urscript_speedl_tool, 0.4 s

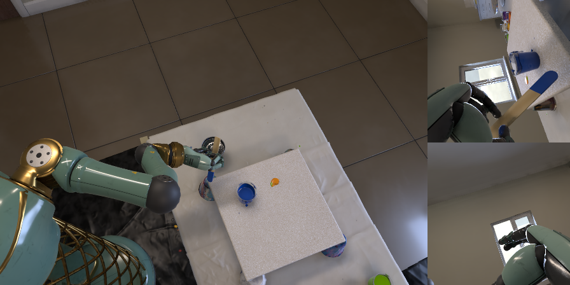R -185 628 -104, 33 18 93, 88 -42 -23, 81, tips 13 -10 103, 18 89 104, 3 89 105. L 15 908 387, 54 59 60, -81 17 55, 7, tips 15 -25 91, 15 -51 91, 5 -38 53. Camera 1112, 1 91 42, 100 -1 0

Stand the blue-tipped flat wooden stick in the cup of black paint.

speedl(in_tool([0.000, 0.000, 0.001, 0.00, 0.00, 0.00]), a=5) # right
rq_move(0) # right
set_thumb([0.000, 0.000, 0.000]) # right
set_index([0.000, 0.000, 0.000]) # right
set_middle([0.000, 0.000, 0.000]) # right
speedl(in_tool([-0.075, 0.048, 0.112, 0.31, -0.41, 0.43]), a=5) # left
rq_move(255) # left
set_thumb([0.000, 0.000, 0.000]) # left
set_index([0.000, 0.000, 0.000]) # left
set_middle([0.000, 0.000, 0.000]) # left
